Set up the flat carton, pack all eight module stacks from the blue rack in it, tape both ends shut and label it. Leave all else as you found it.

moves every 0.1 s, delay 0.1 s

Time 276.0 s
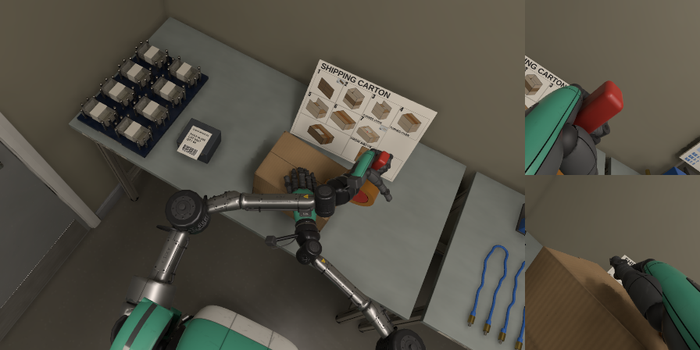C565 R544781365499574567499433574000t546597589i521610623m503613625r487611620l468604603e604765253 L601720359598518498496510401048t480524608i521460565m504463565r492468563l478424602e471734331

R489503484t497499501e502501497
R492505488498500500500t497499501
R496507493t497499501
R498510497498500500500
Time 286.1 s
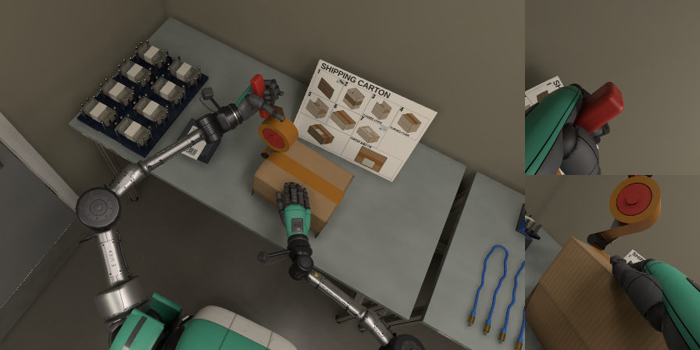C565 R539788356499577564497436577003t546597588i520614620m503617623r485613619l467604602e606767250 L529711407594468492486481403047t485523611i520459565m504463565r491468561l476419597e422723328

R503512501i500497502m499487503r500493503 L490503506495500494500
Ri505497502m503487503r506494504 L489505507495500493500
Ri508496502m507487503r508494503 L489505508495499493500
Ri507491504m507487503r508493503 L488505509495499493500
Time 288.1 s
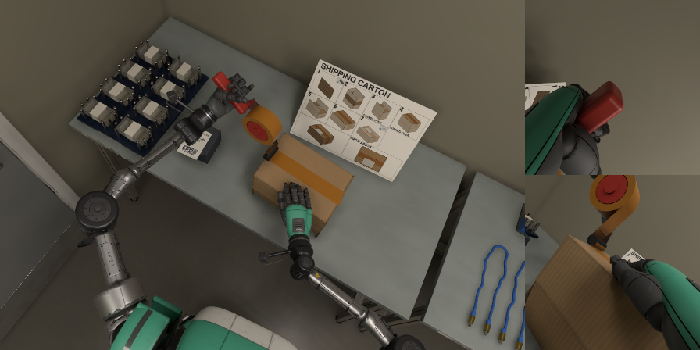C565 R541788356500577564497436577003t546597588i527614621m509616623r492612620l467604602e606767250 L504721423572432509474462411046t486523612i521460565m504463565r492468561l476418596e417734328

Ri492495502m493486503r493493502 L498510504
Ri492492503m493486503r493492503 L499508503
Ri493490504m494487503r494491504
Ri497489504m496487503r498493504
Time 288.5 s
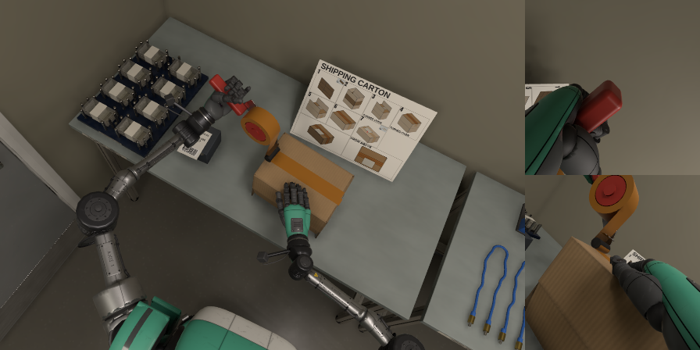C565 R539788356500577564497436577003t546597588i520614620m502616623r484612619l467604602e606767250 L501724425570429510473460412046t486523612i521460564m504463565r492468561l476418596e417736328

Ri501488505m500488503r502494503
Ri506490504m504488503r508493503
Ri507493503m508489503r508493502 L502500502
Ri507495503m507489503r508493501 L502498502500499502500
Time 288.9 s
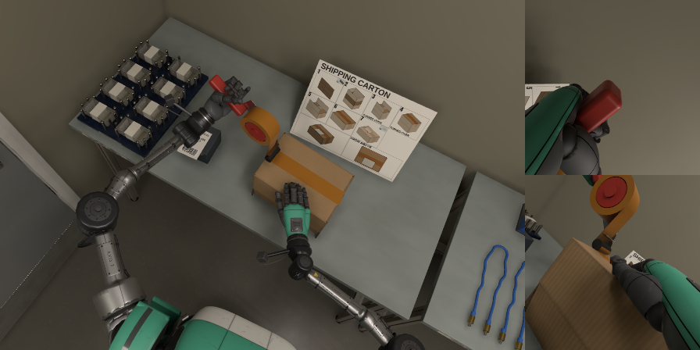C565 R539787356500577564496436577001t546597588i518612621m501615623r483611621l467604602e606766250 L501724425569429511473460412046t486523612i521460564m504463565r492468562l476418596e417736328

Ri506498501m506489503r506496500 L501495503501499503500
Ri503499500m501490503r503497500 L499493504502498503500
Ri498496502m497490504r499497500 L498496504502498503500
Ri493493503m492490504r494495501 L497503504
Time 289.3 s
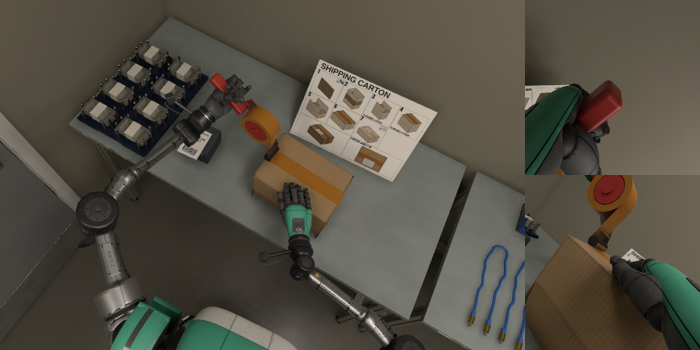C565 R541788356500577564498436577003t546597588i527614621m510616623r492612619l467604602e606767250 L502722425571431511475461412046t486523612i521460564m504463565r492468561l476418596e417735328

Ri492494502m493488504r493494502 L498509504
Ri492490504m493486503r493492504 L499512503500500500500
Ri494488505m494486503r495493504 L502512501499500499500t501505497i500497499
Ri498489504m497486503r499495503 L503512501498500498500t502506497i500496500
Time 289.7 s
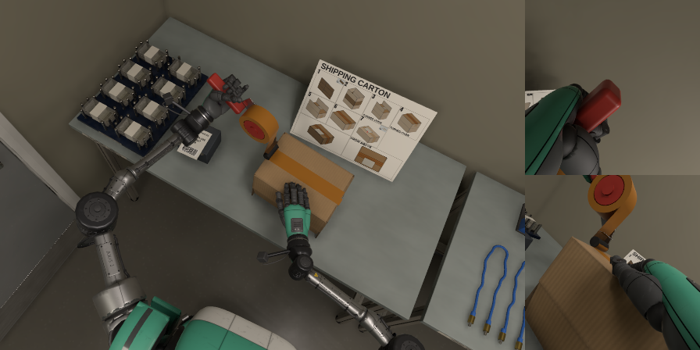C565 R539788356500577564497436577003t546597588i519614621m502617623r484612619l467604602e606767250 L500724426571431511476461411046t486523611i521460564m505463565r492469562l476418596e417736328

R504513501495501501500i503489505m501486503r504494503 L503511499t502506497i499496500
Ri507492504m505487503r508493503 L503508498500500499500t500503498
Ri507494503m507487503r508493502 L502506499500500500500t498501498i499498497
Ri507494503m507487503r508495501 Lt498500500i500499496
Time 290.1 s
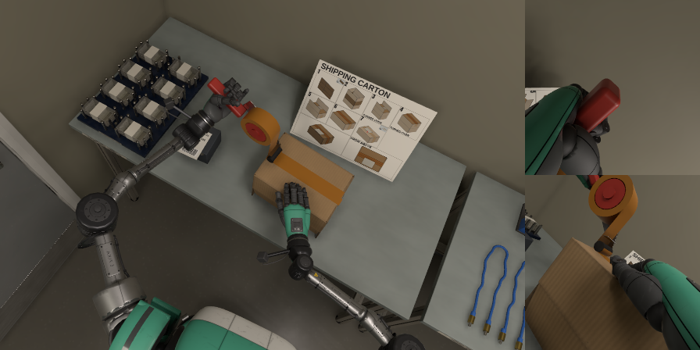C565 R539787356500577564496436577001t546597588i519612621m501615624r484611621l467604602e606766250 L500727425569429513475460412052t488527609i520458566m505463566r492469563l476418596e417738328

Ri505494502r506498499
Ri502495502m500488503r502499499
Ri497497501m494488503r497500499 Lt497505496i501499498
Ri493500500m493488503r492499500 Lt497507494i501499496
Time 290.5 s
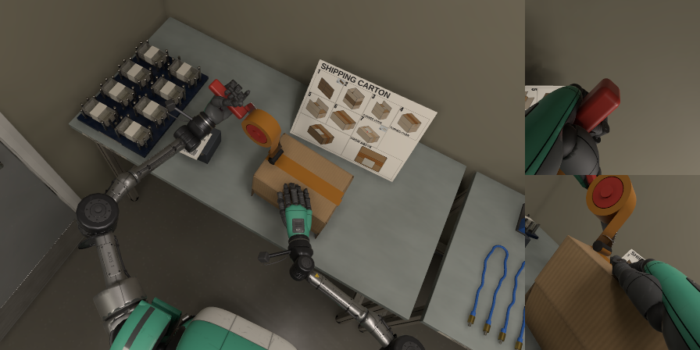C565 R540788356500577564498436577001t546597588i527612621m509615623r492612620l467604602e606767250 L501728424569428513474459413044t487520613i520459565m505463566r492469563l476418596e417738328

Ri492501499m493488503r492498501 L501499503t498508494i502499496
Ri492501499m493488503r493496502 L501496503t501507495i501499495
Ri495499500m494488503r496494503 L500492503502500502500t504504498
Ri499497501m498488503r500493504 L499489504503500503500t506502501i499499495e502491500
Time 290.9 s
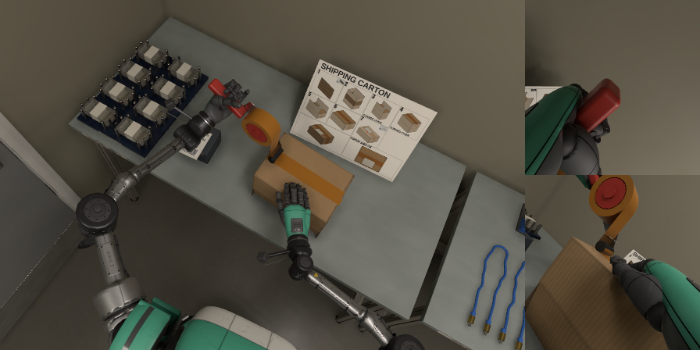C565 R539788356499577564497436577004t546597588i518615620m501617623r484614619l467604602e606767250 L501727425569428513474459413051t484527608i521459565m505463565r492469563l476418596e417738328

Ri505493504m502488504r505493504 L498488505503500504500
Ri507488506m506487504r508491504 L498490506503500504500
Ri507492504m508487503r508488504 L496496507502500503500
Ri507489505m507486503r508489503 L494502506
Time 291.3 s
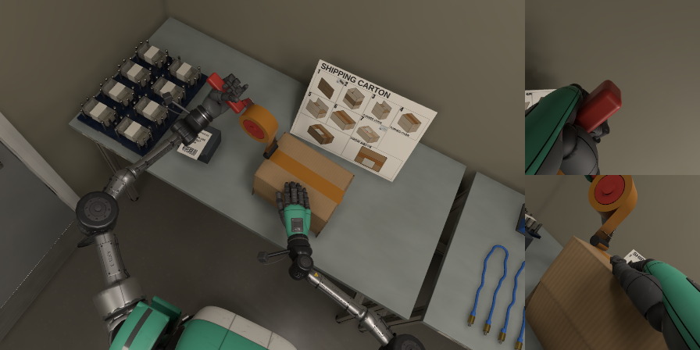C565 R540788356500577564496437577005t546597588i521616620m503618623r486614620l467604602e606766250 L500723426571431511476461411053t490529609i520459564m505463565r492468562l476418596e417735328

Ri504488505m503487503r506491502 L497506503
Ri501488505m499488503r502493502 L502508500t490495499i501497498
Ri496488504m494489503r497495501 L506508497t490494500i501497499
Ri492489504m493490503r493496501 L508508496497500497500t491494500
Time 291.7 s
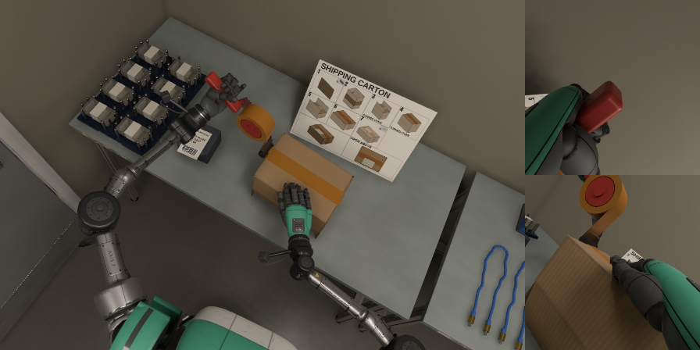C565 R540787356500577564498436577002t546597588i527613621m509615623r492611620l467604602e606767250 L499725427573432510476462410053t490529609i520459565m504463565r492468562l476418596e418735329

Ri492489504m493491504r493497500 L506508497496500496500t493495499
Ri492489504m493492504r493496500 L505507498496500496500t497499498i501499495
Ri496488504r496495501 L504503499497500496500t502503499i501500494l500499499
Ri500490504m499489503r500495502
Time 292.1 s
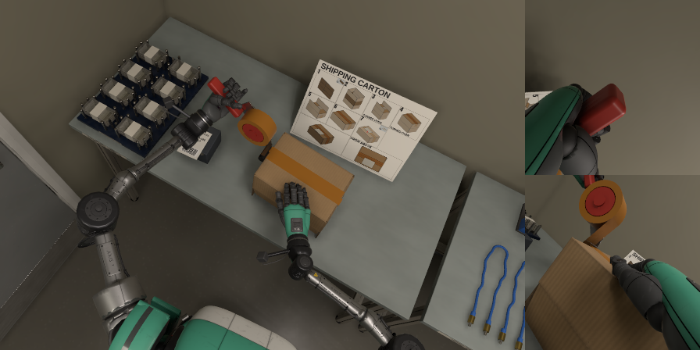C565 R539788356499577564497436577002t546597588i519613621m502616624r484612620l467604602e606767250 L500728425571431511476461411046t478521608i521458567m504463566r491468562l476418596e417737328

Ri506492504m504487503r507495503 L504499500
Ri507495503m508487503r508496503
Ri507496502m507487503r508495503
Ri507496502m507486503r508495502 L504501501
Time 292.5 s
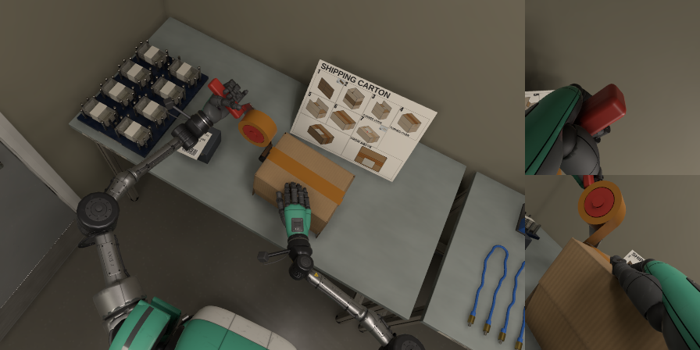C565 R540787356500577564497436577002t546597588i519613621m502616624r485611620l467604602e606767250 L500729425571431511476461411048t481524608i521459566m504463566r491468562l476417595e417737328

Rm504486503r506494502 L503503502
Ri503497501m501486503r502494501 L504504501498499497500
Ri498497501m496486503r497496501 L504504501499499499500
Ri494497501m493486503r493497500 L506502500500499501500
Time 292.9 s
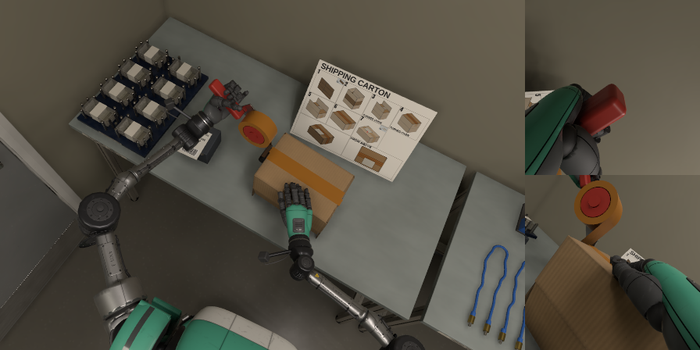C565 R541788356500577564498436577002t546597588i526613621m509615624r492612621l467604602e606767250 L501730425572432510476462411048t481524608i521460566m504463566r491468562l476417595e417738329

Ri492500500m493486503r493497500 L508499499501500502500
Ri492501499m493486503r493496500 L510497497502500503500t510504502i499498497l500500499
Ri495502499r496495501 L510497496502499503500t510505501
Ri500499500m499486503r500494503 L510497495502499503500i498498496l500499499
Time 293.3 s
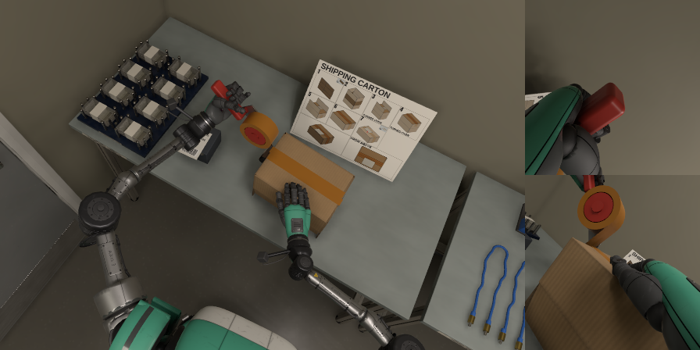C565 R539788356500577564497436577003t546597588i518615620m501617623r483612619l467604602e606767250 L504730424576435507478464409049t483525608i521459566m504463565r491468562l476417595e418737329

Ri505495503m504487503r505495503 L509497495502500504500t506503500i499499495l500499499
Ri507490505m508487503r508496503 L510497495502500505500t506501501i500500494
Ri507494503m508487503r508495503 L509497495502500504500t503499502i502500494l500500498e500495500
Ri507491504m507487503r508493503 L509497495502500504500
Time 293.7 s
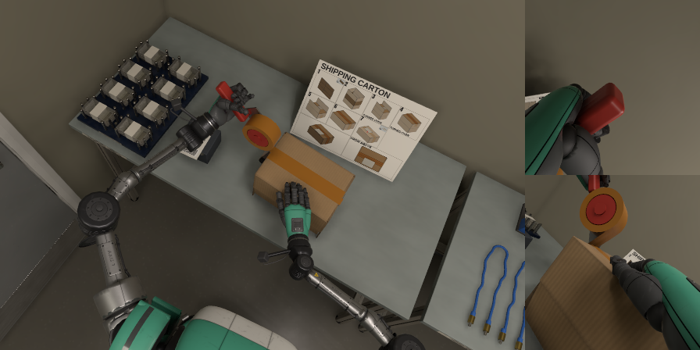C565 R540788356500577564497436577004t546597588i521616620m503618622r486614619l467604602e606767250 L507730421580440505481467408054t494530610i519459566m504463565r491468562l475417594e417737329

Ri505490504m504488503r505491503 L508498496502500504500
Ri502494503m500489504r502489503 L508497497501500503500
Ri497495502m496490504r497491503 L509498496501500502500t493499498i500497498
Ri493495502m492491504r493491503 L509498496501500503500t490498497
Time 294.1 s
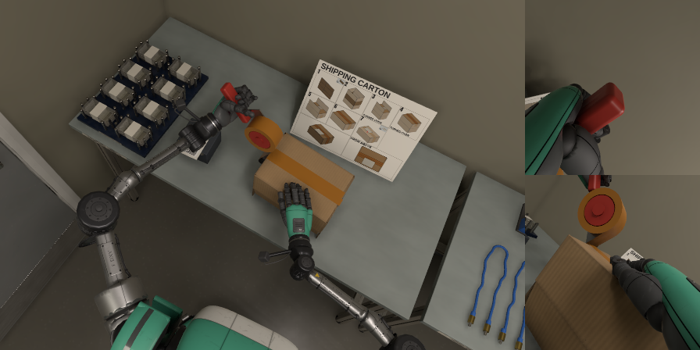C565 R541788356500577564498436577003t546597588i527614621m509616623r492612620l467604602e606767250 L511729418584445502483469406052t495529611i521460565m504463565r491468562l475417592e417735328

Ri492492503m493490504r493492502 L509499496501500503500t491498497
Ri492490503m493489503r493492502 L509498497502500503500i500498497l500499499
Ri495490504m496487503r497493502 L510499497502500503500t499498501i500499496l500499498
Ri500492503m500486503r501492502 L510498496501500503500i500500494
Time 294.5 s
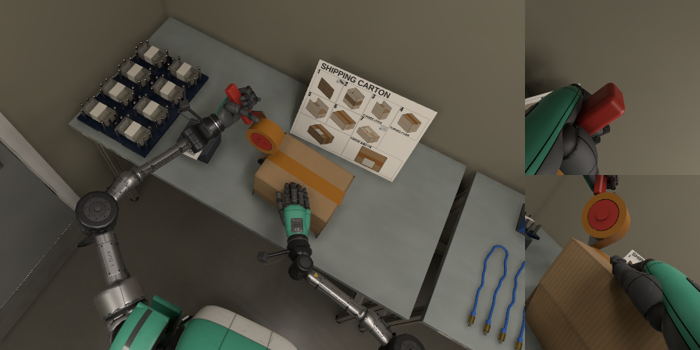C565 R539788356500577564497436577002t546597588i519613621m501616624r484612620l467604602e606767250 L514728416586449501484472405051t485527608i520459566m504463565r491468562l475417592e417734328

Ri505495503m505487503r506493502 L510499495501500503500
Ri507493503m508487503r508493502 L510499495502500504500
Ri507491504m507486503r508493502 L511500495502499504500t493499497i501498497e502495500
Ri507490504m507486503r508493502 L511501495502499503500t490499495l500500499
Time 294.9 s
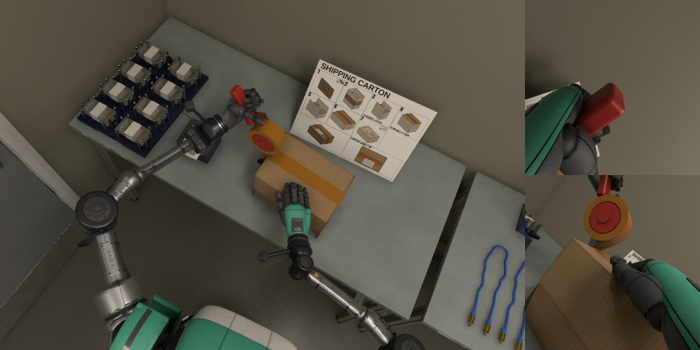C565 R540788356500577564496436577002t546597588i520613621m502615624r485611620l467604602e606767250 L517728414589454499485475404049t485525609i520460566m504463565r491468562l474416591e418734328

Ri504493503m504487503r505493502 L512501495501500503500t490499494
Ri500493503m500488503r501495502 L512503497501500503500t492499495
Ri495493503m495489503r495496503 L513504497501500502500t498499500i501499496
Ri492493503m493489503r493497502 L512505497501500502500t507500505i501500495
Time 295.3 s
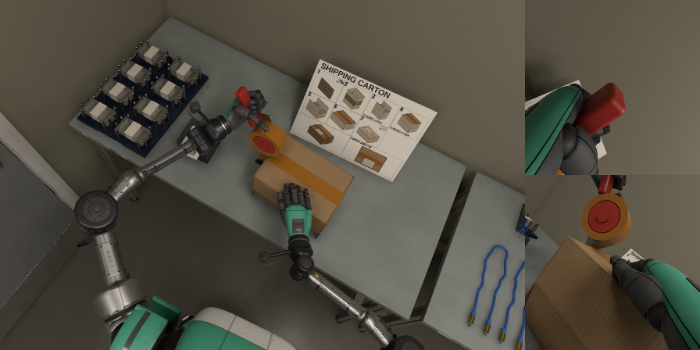C565 R540787356500577564498436577001t546597588i526612622m509614624r492610620l467604602e606767250 L521727411592462497488479403048t474524603i521459566m504463565r491468562l474416590e418731328

Ri492492503m493490503r493497502 L512506497501500502500
Ri493492503m493490503r493496501 L513506496501500501500
Ri496493503m496490503r496497500 L514507496501499501500
Ri501493503m501489503r501499499 L513508497500499501500
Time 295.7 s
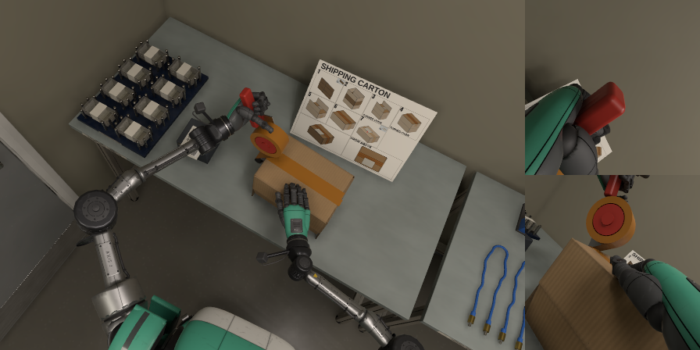C565 R539788356500577564497436577001t546597588i518612621m500615624r483611621l467604602e605767250 L524726409595468495489482402047t480523609i521460565m505463565r492468562l475416590e419730328

Ri507494503m506488503r506499499 L512509498499500500500
Ri507493504m508487503r508497500
Ri507492504m507486503r508496501 L508510501
Ri506491504m506486503r507495502 L506511503497500497500
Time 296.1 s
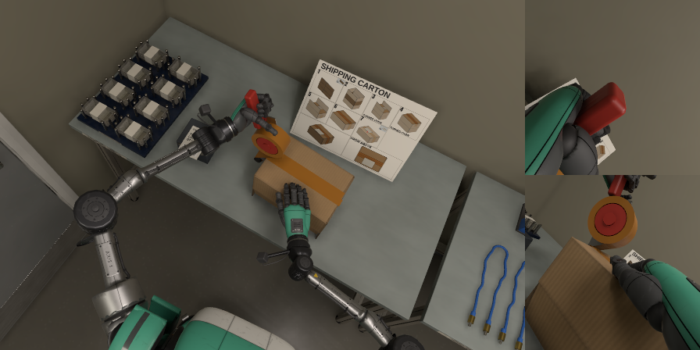C565 R539788356500577564497436577002t546597588i520614621m503616623r486612619l467604602e606767250 L526726407596472494490485402047t481523609i521460566m505463565r492468562l475416590e419730328

Ri504492503r504495503
Ri500493503m500488503r499495503
Ri496495502m495489503r494496503
Ri492499500m493490503r493497502
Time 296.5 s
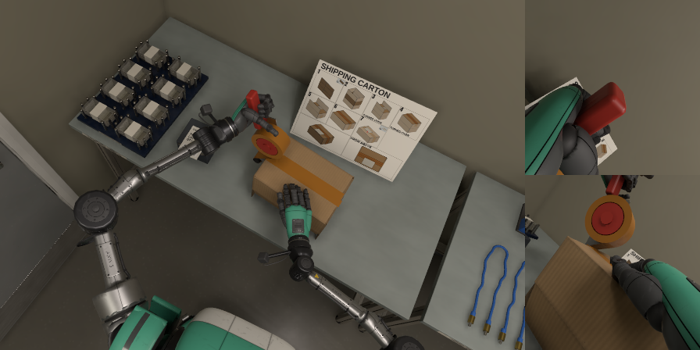C565 R540787355500577564498436577000t546597588i526611622m509614624r492610621l467604602e606767250 L527726406596474494490485402047t481523609i521460566m505463565r492468562l475416590e419730328

Ri492500500m493491503r493498501 L503509505497500494500
Ri493502499m493491503r493497500 L500507507496499493500
Ri497502499m497490503r495498500 L497505510495499492500
Ri502498501m501489504r500498500 L493503511494500492500
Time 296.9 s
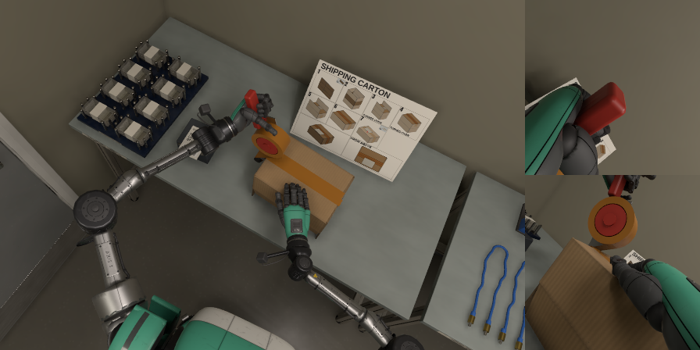C565 R539788356500577564497436577003t546597588i517615620m500617623r484613620l467604602e606767250 L526726407596472494489484402047t481523609i521460566m505463565r492468562l475416590e419730328

Ri507496502m506487504r505495501 L491500511495500492500t501503499i499497498
Ri507491504m508487504r508493502 L489497510495500493500i498497498
Ri507490505m508486504r508489503 L488496510495499493500t502505498
Ri507494503m507486503r507488504 L486496511496499494500t501506496i498498496
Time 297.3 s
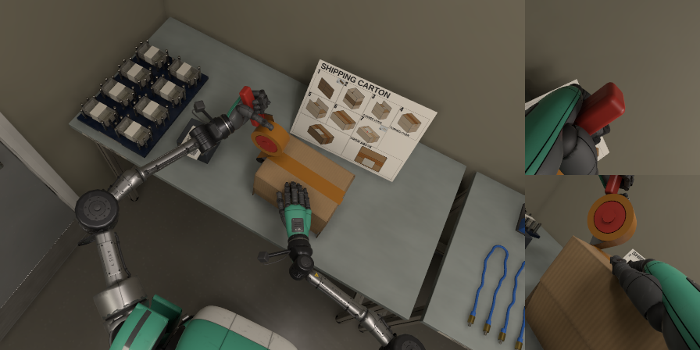C565 R540788356500577564497436577005t546597588i521616619m502619623r486614619l467604602e606767250 L523726410594465495488481403047t482523609i521459566m504463565r492468562l474416590e418731328

Ri504494503m504486503r503489504 L486498511496500494500t501505497i500499495
Ri499492503m500486503r498490504 L486498512495500494500t501504497i501500494
Ri494491504m495487503r493490504 L487499512495500494500e500497500
Ri492491503m493488503 L487499511495500494500
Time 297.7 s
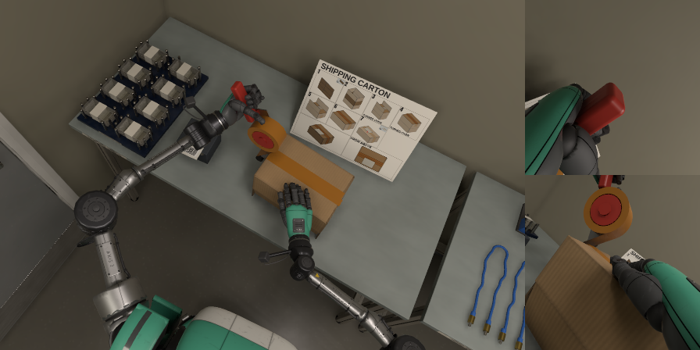C565 R541788356500577564498436577002t546597588i527613621m509615623r492611620l467604602e606767250 L518724414590457498486477404051t483527607i519459566m504463565r491468562l474416590e418732328

Ri492494502m493489503r493490503 L488498511495500494500
Ri493494502m494490503r494490502 L488497511495500494500
Ri497495502m497491503r496492502 L489498510496500494500
Ri501495502m502491504r501492502 L489498510496500495500
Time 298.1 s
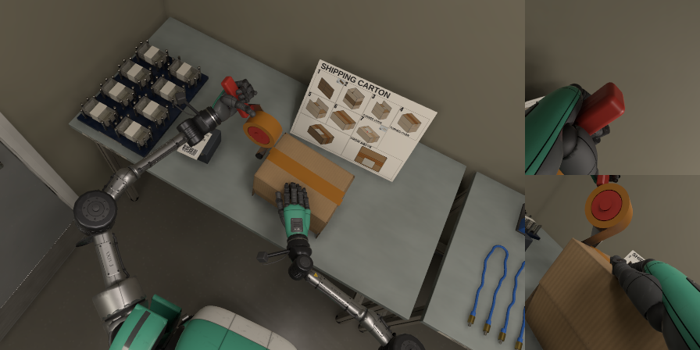C565 R539787356500577564497436577002t546597588i518613621m501615623r484611621l467604602e606767250 L511723418586450501484472405053t484529606i520460565m504463565r491468562l474416590e417731328

Ri507492504m507490504r506492502 L491499509496500496500
Ri507491504m508489504r508491503 L493499507497500496500
Ri507490504m507486503r508491503 L496500505
Ri506489504m506486503r506491503
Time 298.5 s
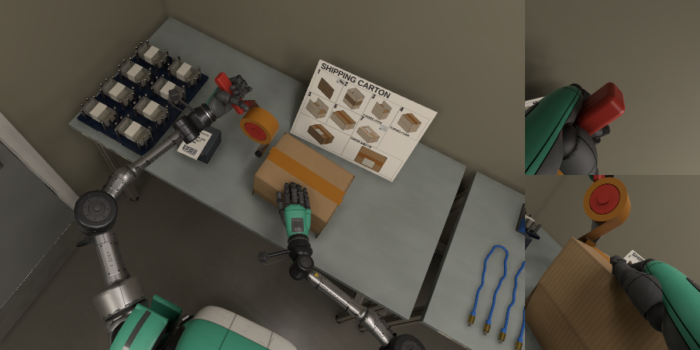C565 R540788356500577564497436577002t546597588i522613621m504616624r488611620l467604602e606767250 L506722422583444503482469407053t484529606i520460565m504463565r491468562l474416590e417732328

Ri503489504r502491503
Ri499493503m500487503r498493503
Ri494495502m495487503r493494502
Ri492495502m493487503r493495501
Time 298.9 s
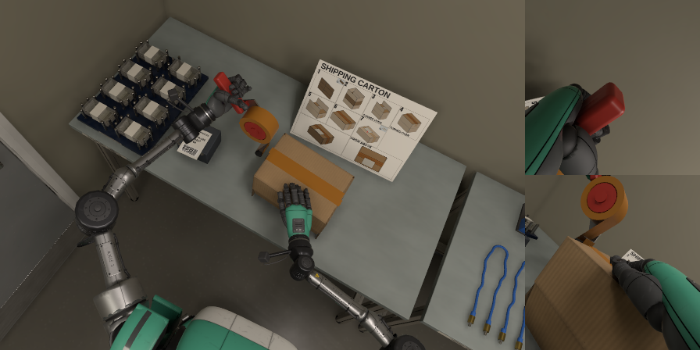C565 R540787356500577564498436577001t546597588i526612622m508614624r492610621l467604602e606767250 L506722422582443503482469407053t484529606i520460565m504463565r491468562l474416590e418732328

Ri492494502m493487503r493496501
Ri493494502m495486503r493496500 L500501502
Ri497493502m498487503r496497501 L500501502
Ri501493503m502487503r500497501
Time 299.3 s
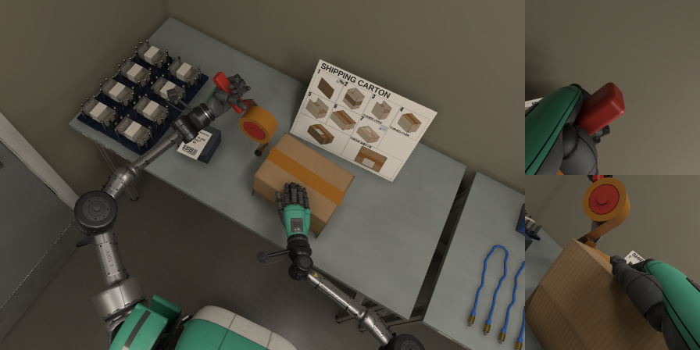C565 R539787356499577564496436577001t546597588i518612621m500615624r483611620l467604602e606767250 L505722422582443503482469407053t484529606i520460565m504463565r491468562l474416590e417732328

Ri506492504m507487503r506497502
Ri507490504m508487503r508496502
R502511501i507487505m507487503r508495503
R500505500i506489504m506487503r506494502 L500501498502502502500
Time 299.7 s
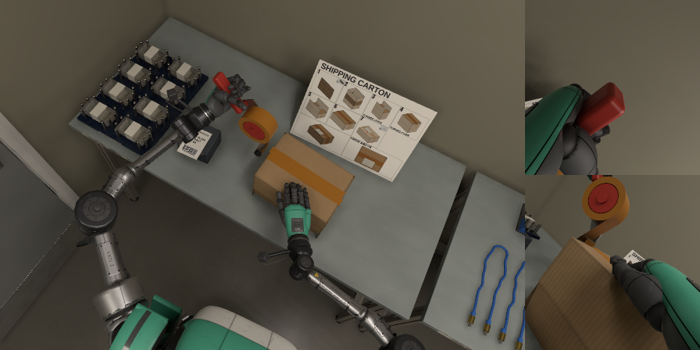C565 R540788356500577564497436577002t546597588i522613621m504615623r488612620l467604602e606767250 L505722422582443503482469407053t484529606i520460565m504463565r491468562l474416590e417732328

R500497499i503494503m503488503r502495502 L499502494506504504500
R500489497496499500500i499500500m499490503r497498500 L497502490510505507500
R501482494498497499500i493506497m494494502r492503498 L497501487512507508500
R503483490501492497500i493506497m493500501r493504498 L497501485513508509500
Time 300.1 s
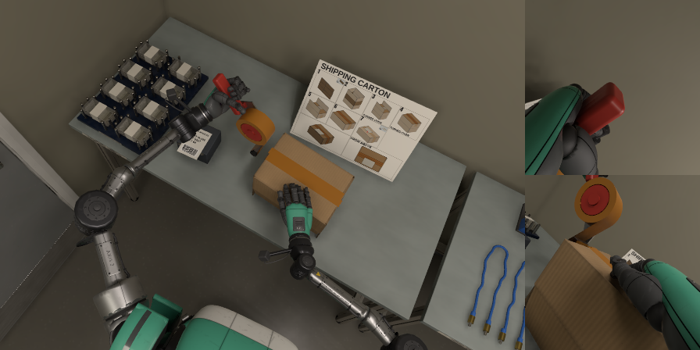C565 R540785355499578562497438578000t546597588i527606624m509608626r492607622l467604602e607765250 L505723420585448495479475405053t484529606i520460565m504463565r491468562l474416590e417732328

R505486489505488495500m493507498r497504499 L497502483514508509500
R506492488507487495500i500504498m498508498r501502500 L496503483514508509500
R506494487507487495500t499500501m501505498 L496504483514508510500
R506496487507486494500i502504499m503502499 L495504484513508510500
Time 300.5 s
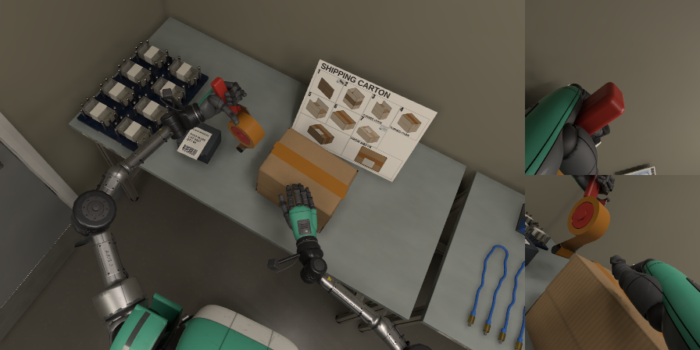C565 R541779352496576565485435574000t546597588i520608623m501609626r485611620l468603603e611762243 L504725414589460478472489405053t484529606i520460565m504463565r491468562l474416590e416730327

R507498488507487494500 L494503485512508509500
R505500492504492497500 L496503490508506506500
L499500496
Rt501500499
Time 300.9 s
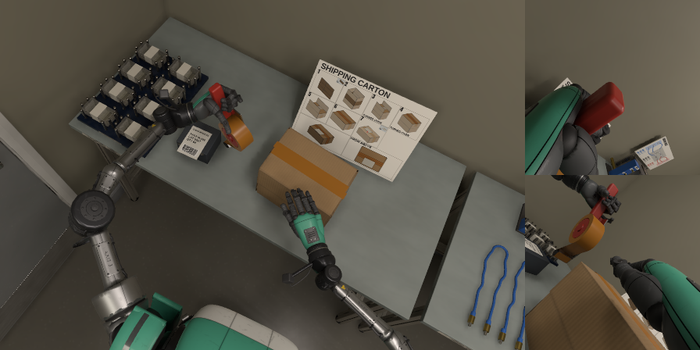C565 R544778348489570571467430563000t546597589i522611622m504613624r487611621l468604602e615760235 L502728407590477463462502407053t484529606i520460565m504463565r491468562l474416590e416729326

R500500500500500500500 L500499500500500501500
hold
hold
hold
